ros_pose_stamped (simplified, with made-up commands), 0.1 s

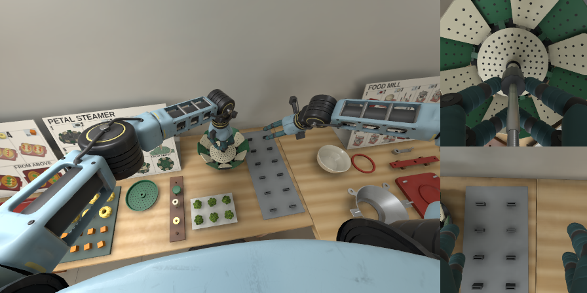R 495 -319 174, 42 2 -91, 4 -100 0, 112, tips 18 -66 131, 19 65 131, -19 65 132, -19 -65 131. L 502 -72 123, 0 0 -100, -76 -65 0, 19, tips 19 17 130, 19 -18 131, -19 -6 127, -19 6 127. Base. Head -9 57. Camera 123 -13 705, 53 -8 -84, -15 -99 0
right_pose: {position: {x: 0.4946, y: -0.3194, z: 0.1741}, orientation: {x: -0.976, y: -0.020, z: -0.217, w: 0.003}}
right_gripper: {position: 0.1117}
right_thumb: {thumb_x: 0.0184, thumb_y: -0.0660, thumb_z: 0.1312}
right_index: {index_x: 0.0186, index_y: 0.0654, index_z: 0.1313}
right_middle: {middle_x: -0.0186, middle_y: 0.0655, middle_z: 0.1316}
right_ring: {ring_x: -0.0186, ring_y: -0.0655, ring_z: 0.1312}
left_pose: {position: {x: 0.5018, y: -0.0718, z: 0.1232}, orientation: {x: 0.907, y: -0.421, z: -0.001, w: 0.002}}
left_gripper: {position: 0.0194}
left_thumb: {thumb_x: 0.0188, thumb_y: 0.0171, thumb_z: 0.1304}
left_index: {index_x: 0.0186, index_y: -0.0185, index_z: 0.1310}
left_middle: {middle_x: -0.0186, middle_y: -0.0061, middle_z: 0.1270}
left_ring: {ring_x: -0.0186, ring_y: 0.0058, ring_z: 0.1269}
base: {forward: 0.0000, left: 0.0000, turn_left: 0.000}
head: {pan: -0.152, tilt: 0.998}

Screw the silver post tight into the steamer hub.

right_pose: {position: {x: 0.4947, y: -0.3196, z: 0.1741}, orientation: {x: -0.976, y: -0.020, z: -0.217, w: 0.003}}
right_thumb: {thumb_x: 0.0184, thumb_y: -0.0656, thumb_z: 0.1312}
right_index: {index_x: 0.0186, index_y: 0.0660, index_z: 0.1317}
right_middle: {middle_x: -0.0186, middle_y: 0.0659, middle_z: 0.1314}
right_ring: {ring_x: -0.0186, ring_y: -0.0659, ring_z: 0.1316}
left_pose: {position: {x: 0.5058, y: -0.0695, z: 0.1224}, orientation: {x: 0.854, y: -0.521, z: -0.002, w: 0.002}}
left_gripper: {position: 0.0045}
left_thumb: {thumb_x: 0.0187, thumb_y: 0.0044, thumb_z: 0.1256}
left_index: {index_x: 0.0186, index_y: 0.0023, index_z: 0.1230}
left_middle: {middle_x: -0.0186, middle_y: 0.0007, middle_z: 0.1235}
left_ring: {ring_x: -0.0186, ring_y: -0.0008, ring_z: 0.1235}
base: {forward: -0.0001, left: 0.0002, turn_left: 0.000}
head: {pan: -0.150, tilt: 0.998}
